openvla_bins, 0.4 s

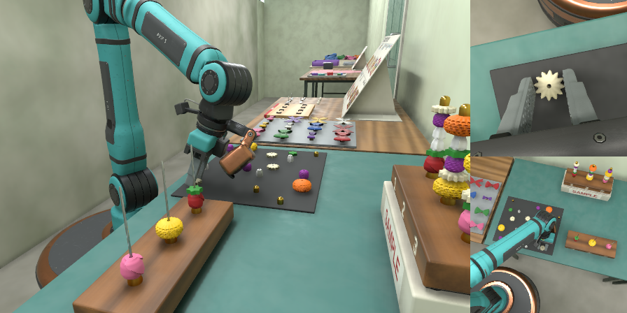R -92 47 739, -33 85 41, 30 -32 90, 31. Camera 301, -4 -95 -32

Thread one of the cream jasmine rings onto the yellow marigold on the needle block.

126 97 110 128 128 128 65
